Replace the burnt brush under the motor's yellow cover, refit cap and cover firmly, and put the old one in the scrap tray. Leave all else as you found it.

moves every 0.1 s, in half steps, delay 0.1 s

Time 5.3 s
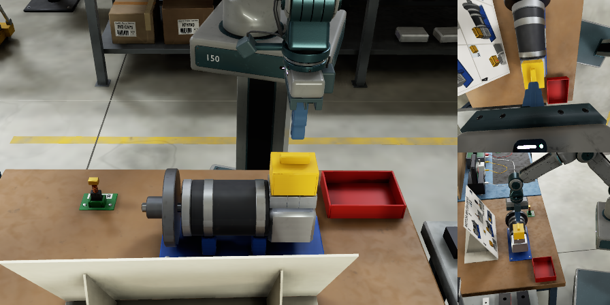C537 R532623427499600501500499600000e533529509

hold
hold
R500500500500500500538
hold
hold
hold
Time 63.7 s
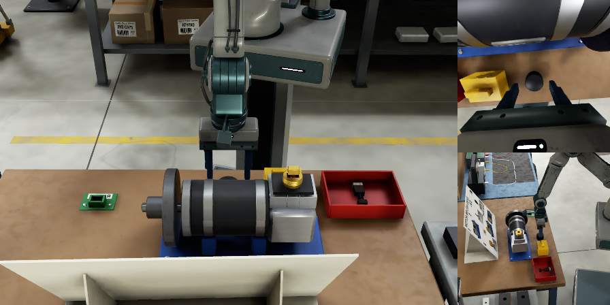C537 R505673461499600499400499500064e505536501

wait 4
R500500500
hold
hold
R499512503
R499524503
R498536501
R498540501
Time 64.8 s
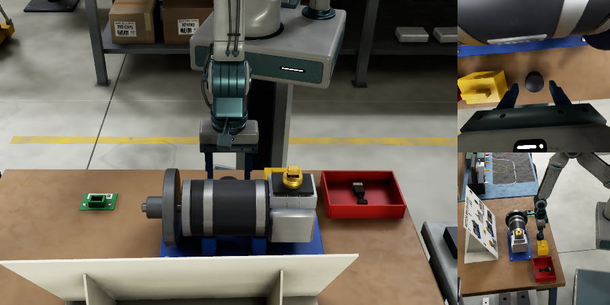C537 R505676461499600499400499500064e505539499

R496534502
R498524501
R498512501
hold
hold
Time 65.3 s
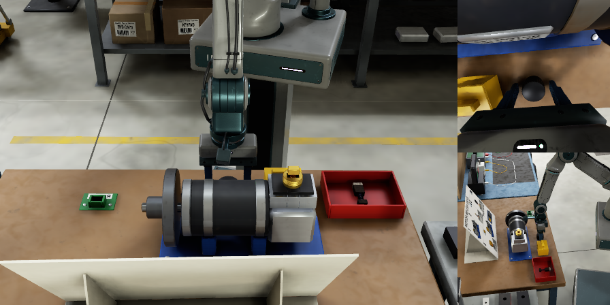C537 R505683462499600499400499500064e505543496

R500498500500502500460
R500500500500502500460
R500500500500500500460
R500500500500500500490
R500500500500500500490
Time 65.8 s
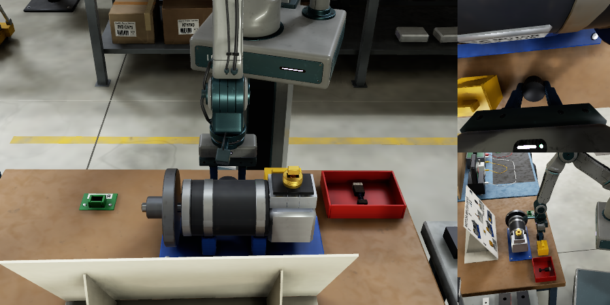C537 R505683462499600499400499501042e505543496

R500500500500500500490
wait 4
R500490500
R500478500
R500460500
R500450500
R500456500
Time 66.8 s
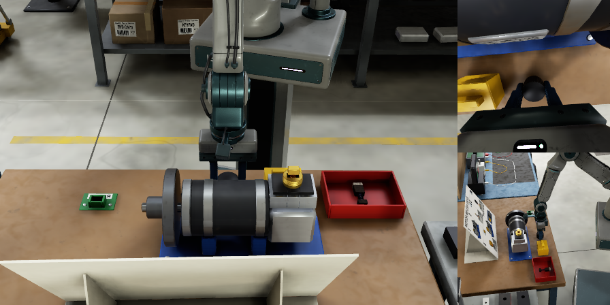C537 R505677462499600499400499500042e505538500

R500470500
R500486500
R500494500
hold
hold
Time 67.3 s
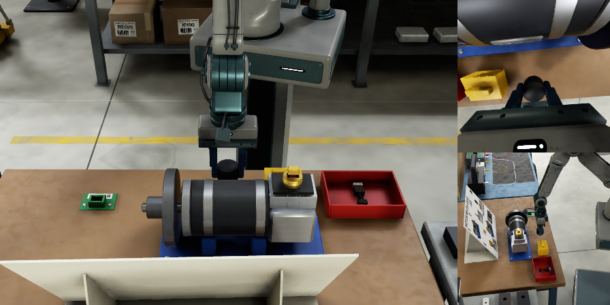C537 R505672462499600499400499500042e505535503

R502484499500490500500
R504464498500476500500
R507438492500446500500
R513424485500418500500
R519422475500398500500
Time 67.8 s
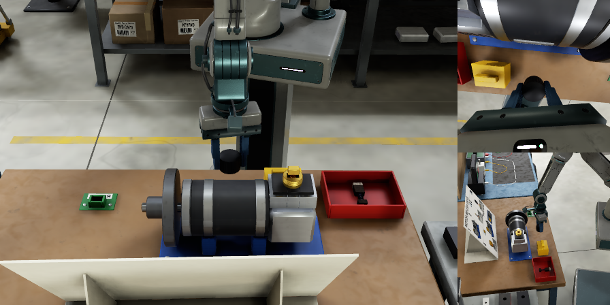C537 R507660460500600498406499465042e503529509

R523428469500392500500
R527438465500388500500
R533444462500388500500
R536450460500388500500
R535452458500388500500
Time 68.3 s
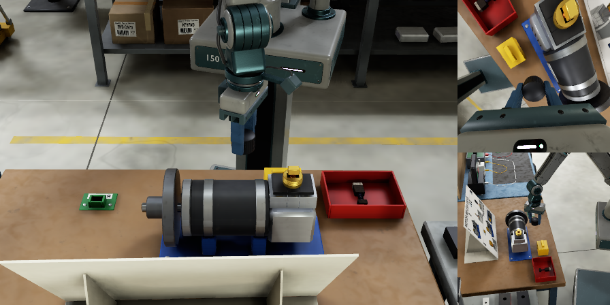C537 R514644452501600499478499403042e497526514

R536458456500388500500
R539462452500388500500
R544466448500388500500
R545470442499388498500
R547480437499392498500
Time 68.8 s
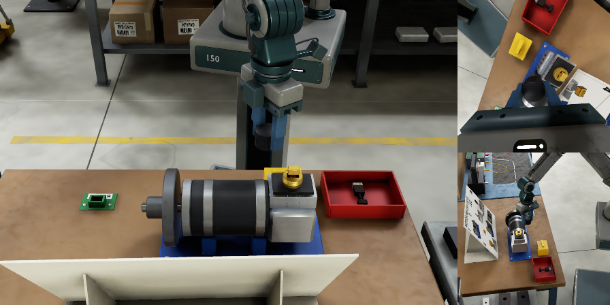C537 R523634439501600501570499429042e492533508

R549494436500402500500
R539512452500432500500
R524522473500464500500
R508516489
hold
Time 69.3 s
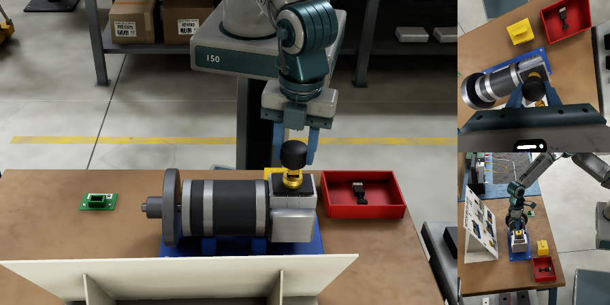C537 R531636429501600502596500474042e493543499

R500500500497500499500
hold
R500500500500500500500
R500500500
hold
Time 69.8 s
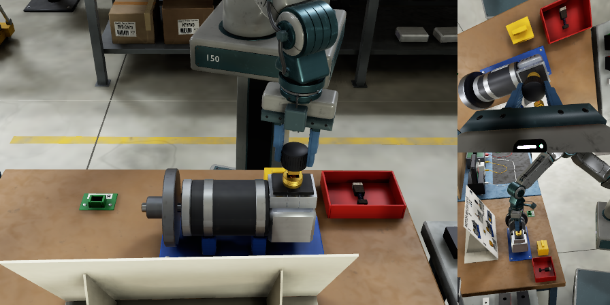C537 R531637428501600501596499474042e493543499

hold
R500514500
R502526499
R502532499
R500526500500506500500
R498518501500546500500
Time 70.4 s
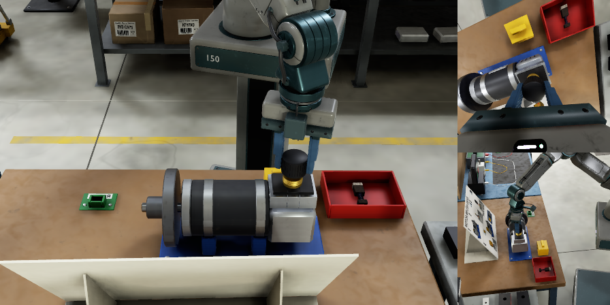C537 R531641428501600501596499473042e493546497

R498510496500588500500
R500504496498612501500
R503502496498616501500e530484503
R502502499498618501500
R501502502498618501500
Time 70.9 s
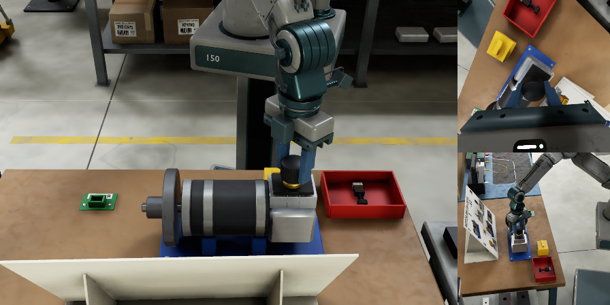C537 R531643429502600500546499411042e500542498

R499502503500616500500
R498502501500616500500
R496502502501616502500
R496502500501616502500
R497502499500616500500
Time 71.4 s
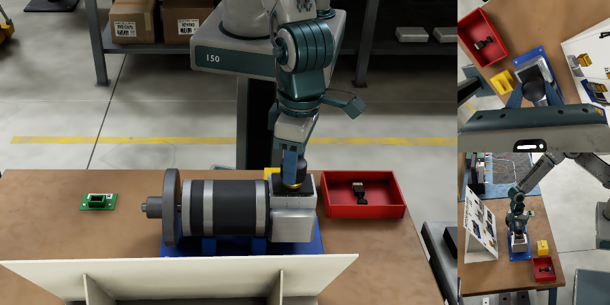C537 R533643429501600499447499415042e509538499

R499502498500618500500
R499502498501618502500
R502502499500616500500
R502502499500616500500
R502500499500616500500
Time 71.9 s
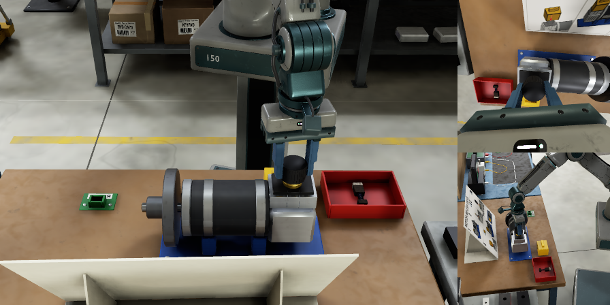C537 R533643428500600498400499493042e517536500

R502500499500616500500
R502500499500616500500
R500500500500616500500
R500500500500616500500
R500500500500616500500
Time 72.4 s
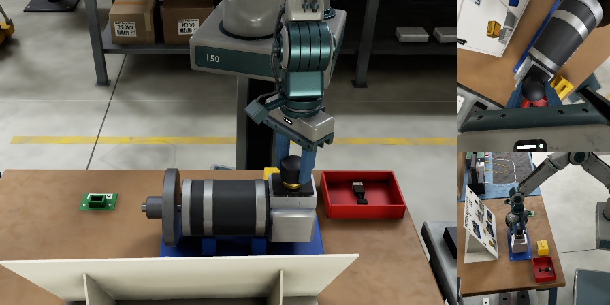C537 R532643427498600500452499588042e529536501

R500500500500616500500
R500500500500616500500
R500500500500616500500
R500500500500616500500
R500500500500610500500
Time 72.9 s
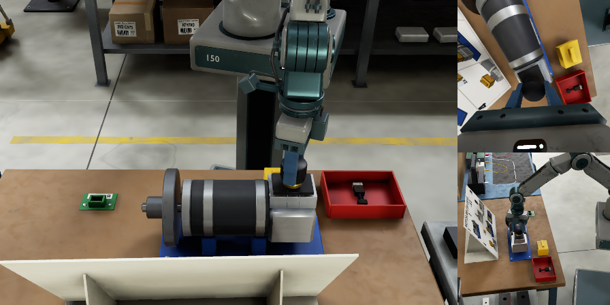C537 R531644427499600501542499591042e537537502

R500500500500570500500
R502500499500528500500
hold
hold
hold
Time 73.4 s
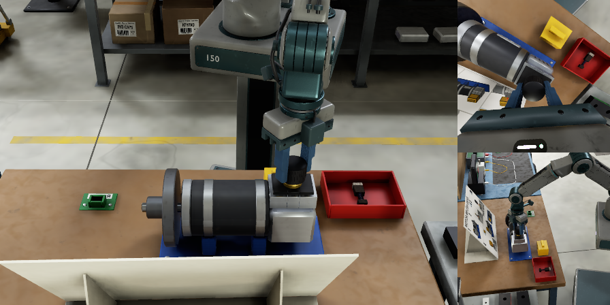C537 R531644428500600502582499557042e542539502

hold
hold
R500500500499498498514
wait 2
R500500500500500500500
R500498500500476500500
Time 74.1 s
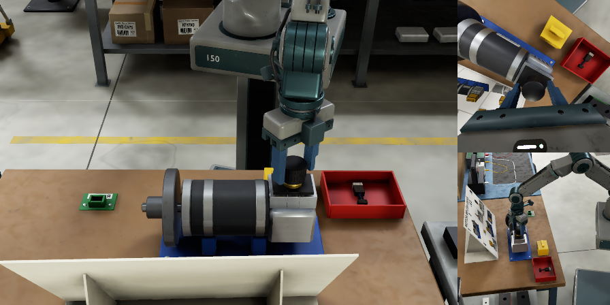C537 R531644427500600501582499557056e542539502

R500498500500432500500
R497496499500396500500
R498498501500384500500
R498500501500384500500
R500500500500384500500
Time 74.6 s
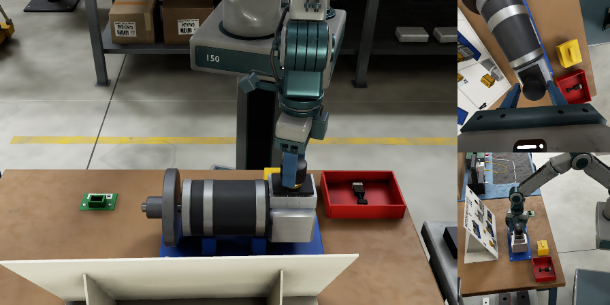C537 R531643427499600501513499599056e534537502

R500500500500384500500
R501500502500384500500
R501500502500384500500
R500498500500384500500
R500500500500384500500e455502495
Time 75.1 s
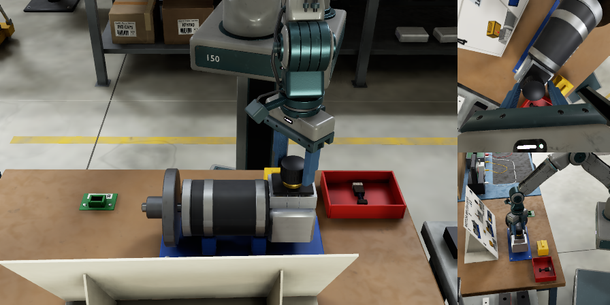C537 R533643427498600499421499561056e525536501

R500500500500384500500
R500500500502384499500
R500500500500384500500
R500500500500384500500
R500500500500384500500
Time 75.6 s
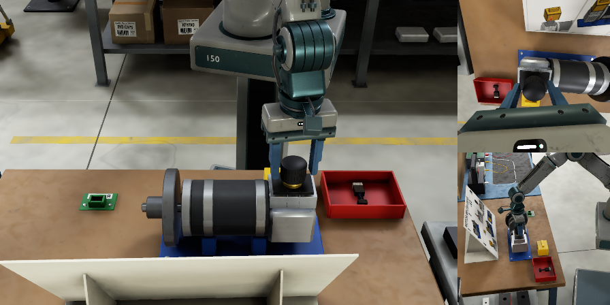C537 R533643428500600498407499463056e515537500

R500500500500384500500
R500502500500384500500
R501500502500384500500
R500500500500384500500
R500500500500384500500
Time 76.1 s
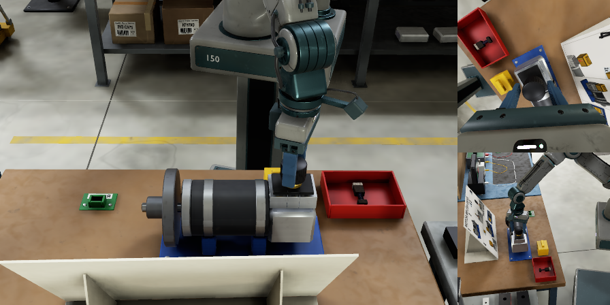C537 R532643429501600499485499401056e505539499

R499500498500384500500
R499498498500384500500
R500500500500384500500
R500502500500384500500
R501502502500384500500
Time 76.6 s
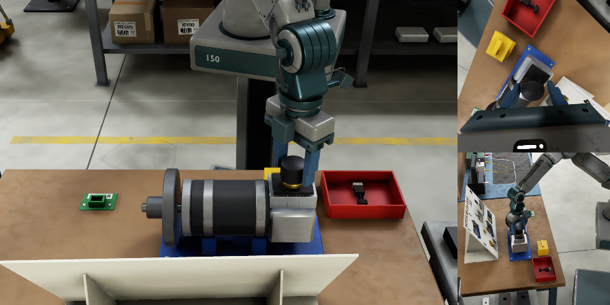C537 R531643429501600501578499437056e496544497

R500500500500408500460
R500500500500452500460
R500500500500488500460
R504500498500500500490
R502500499499526498490
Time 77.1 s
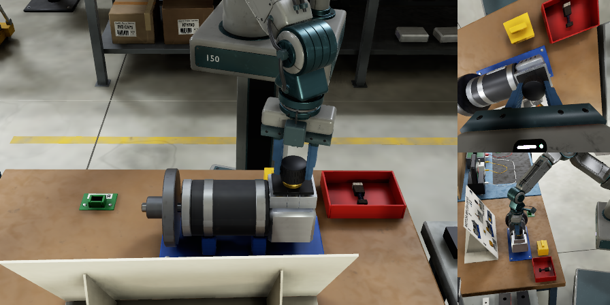C537 R531643428501600501597500474042e493546497

R502500499499570498490
R502500499500604500500e524484504
R502500499500616500500
R502500499500618500500
R502500499500618500500
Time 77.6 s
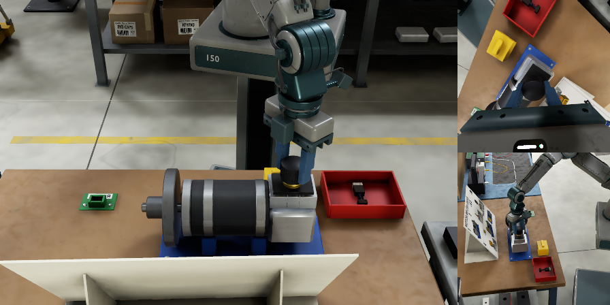C537 R531643429501600500546500411042e499542498

R502500499500618500500
R502500499500618500500
R502500499500618500500
R501500497500618500500
R501500497500618500500
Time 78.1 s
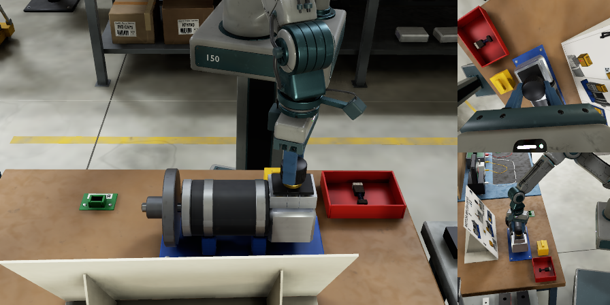C537 R532643429501600499456500410042e507539499

R504500498500618500500
R504500498500618500500
R504500498500618500500
R503500496500618500500
R503498496500618500500
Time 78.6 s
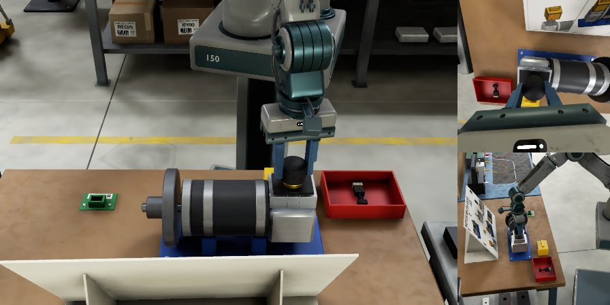C537 R533644428499600499400499502042e518536500

R501498497500618500500
R501498497500618500500
R501498497500618500500
R501498497500618500500
R499498498500620500500
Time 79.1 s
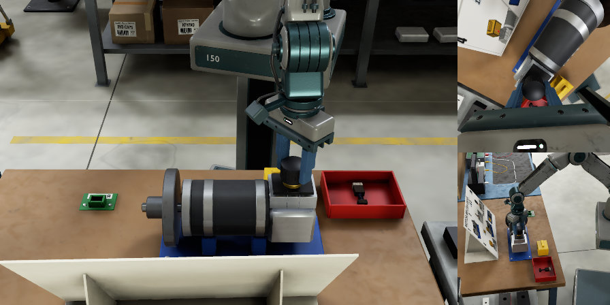C537 R532644427499600500443499582042e526536501

R499498498500618500500
R499498498500618500500
R500498500500618500500
R500498500500616500500
R500498500500616500500
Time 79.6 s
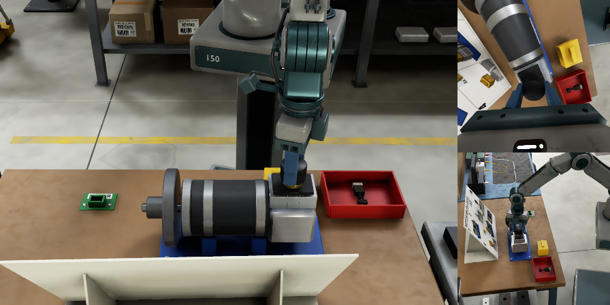C537 R531644427499600501552499586042e538537502

R500498500500592500514
R500498500500548500500
hold
hold
hold
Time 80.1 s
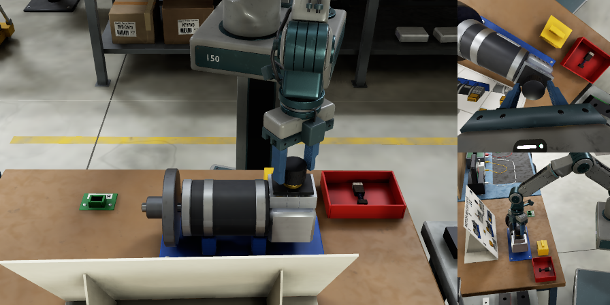C537 R531643427500600501582499557056e542539502

hold
R500500500500454500500
R500500500500408500500
R500500500500384500500e454490496
R498500501500384500500
R498500501500384500500
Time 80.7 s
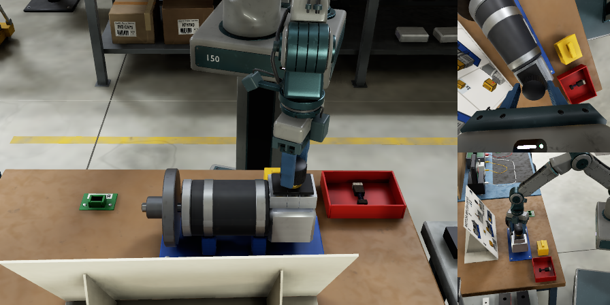C537 R531644427499600501533500594056e537537502

R500500500502384499500
R502498499502384499500
R500498500500384500500
R501498502500384500500
R501500502500384500500
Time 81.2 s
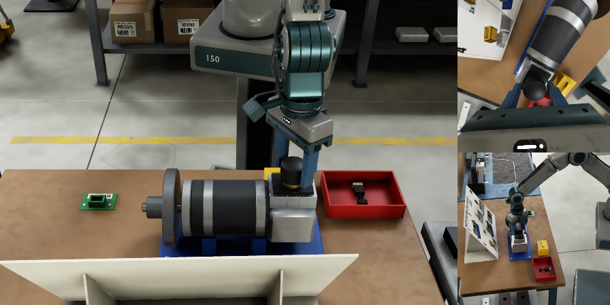C537 R533643427498600499428499569056e525536501

R500502500500384500500
R500502500500384500500
R500500500500384500500
R500500500500384500500
R497500499500384500500
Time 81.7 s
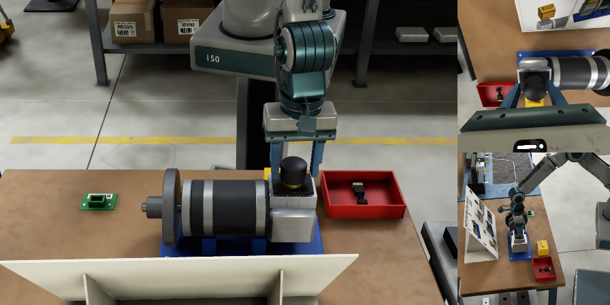C537 R533644428499600498401499483056e518537500

R498500501500384500500
R500500500500384500500
R500500500500384500500
R500500500500384500500
R500498500500384500500
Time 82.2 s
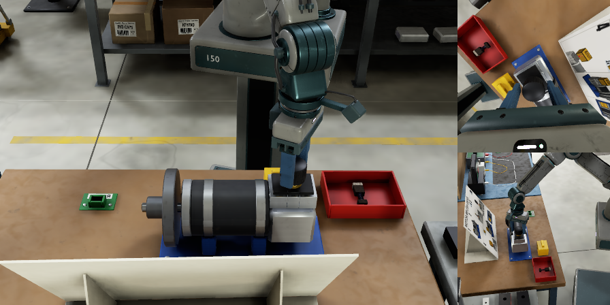C537 R533644429501600498465499406056e508539499

R500500500500384500500
R500500500500384500500
R500500500500384500500
R498500501500384500500
R497500499500384500500
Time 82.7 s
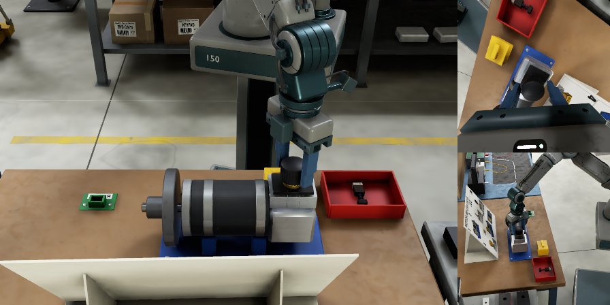C537 R531643429502600500571499429056e497544497

R498502501500392500460
R500500500500430500460
R501500502500472500460
R500500500500496500490
R500500500500508500490
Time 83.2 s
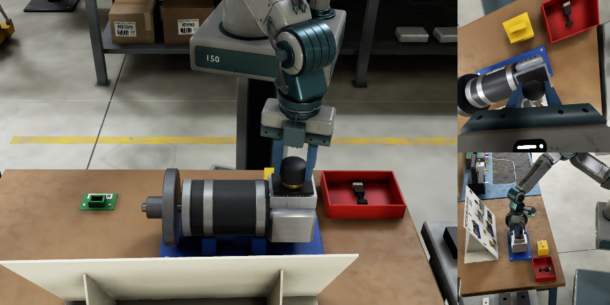C537 R531644428501600501597499474041e493546497

R500500500500546500490e507494501
R501500502500590500500
R503500501500612500500
R503500501500616500500
R503500501500616500500
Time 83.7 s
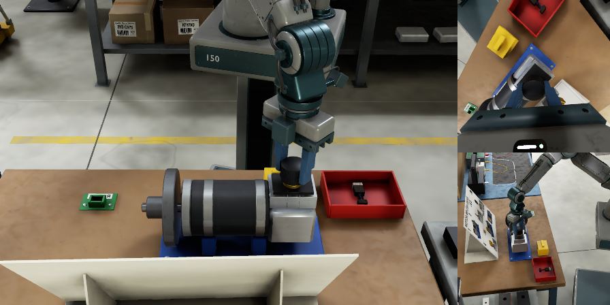C537 R531644429502600500555499416041e498543497

R503500501500616500500
R502500499500616500500
R504500498500616500500
R504500498500616500500
R504500498500616500500
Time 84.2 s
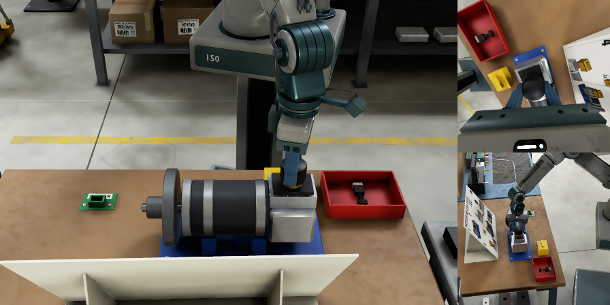C537 R532644429501600499456499410041e508539499

R503500496500616500500
R503500496500618500500
R503500496500618500500
R503500496500616500500
R501500497500616500500
